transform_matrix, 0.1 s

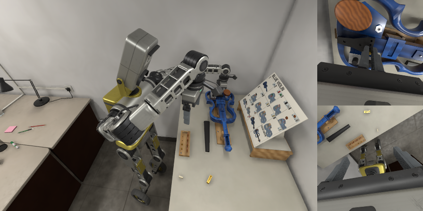R 397 -73 495, 0 0 -100, 0 -100 0, 110. L 431 581 134, 0 0 -100, 30 -95 0, 7. Base. Camera 524 -513 931, -40 63 -66, 88 47 -9
right matrix: 1.000 0.000 0.000 0.397 0.000 -1.000 0.000 -0.073 0.000 0.000 -1.000 0.495; gripper: 0.110
left matrix: 0.954 0.300 -0.001 0.431 0.300 -0.954 0.001 0.581 0.000 -0.001 -1.000 0.134; gripper: 0.007
base: 0.000 0.000 0.000

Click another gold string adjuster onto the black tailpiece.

right matrix: 1.000 0.000 0.001 0.397 0.000 -1.000 0.000 -0.073 0.001 0.000 -1.000 0.495
left matrix: 0.954 0.299 0.000 0.431 0.299 -0.954 0.000 0.581 0.001 0.000 -1.000 0.130; gripper: 0.000
